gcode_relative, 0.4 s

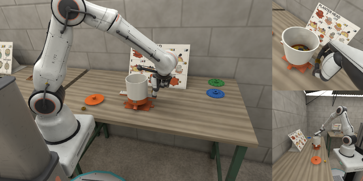R 376 -406 93, 1 18 -98, 100 -2 0, 8, tips 24 46 154, 26 85 156, 9 64 89, -15 61 79, -31 60 72. Base. Camera -460 -455 627, 84 15 -52, 13 -99 -7

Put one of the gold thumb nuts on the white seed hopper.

G91 G1 X-0.2 Y-0.5 Z-8.0 A0.0 B0.0 C0.0 S0.0
